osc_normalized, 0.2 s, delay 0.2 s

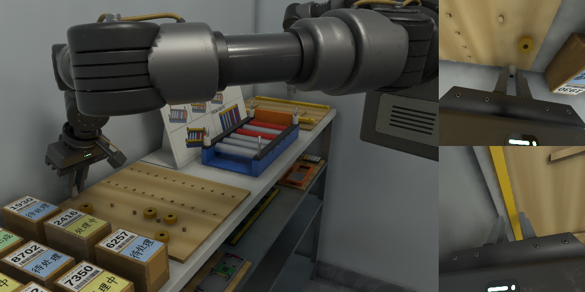R 677 -382 879, 2 -7 -100, -27 96 -7, 32. L 552 557 868, 40 8 -91, -17 98 1, 17. Camera -162 825 1247, 66 -64 -38, -70 -72 0

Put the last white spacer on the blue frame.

[0.000, 0.000, 0.000, 0.000, 0.000, 0.000, 0.42, -0.094, -0.254, 0.061, 0.003, -0.002, -0.398, 0.84]
